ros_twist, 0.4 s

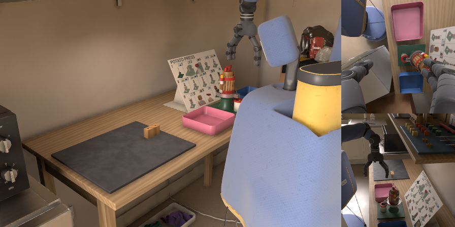R 510 -172 313, 1 0 -100, 98 22 1, 129, tips 0 -77 177, 15 75 178, -15 75 178. Base. Camera -702 816 645, 83 -41 -37, -45 -90 0

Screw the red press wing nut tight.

twist: {linear: {x: -0.103, y: 0.024, z: 0.030}, angular: {x: -0.01, y: 0.01, z: 0.20}}
gripper: {position: 0.130}
thumb: {thumb_x: 0.000, thumb_y: 0.000, thumb_z: 0.000}
index: {index_x: 0.000, index_y: 0.000, index_z: 0.000}
middle: {middle_x: 0.000, middle_y: 0.000, middle_z: 0.000}
cmd_vel: {linear: {x: 0.000, y: 0.000}, angular: {z: 0.000}}
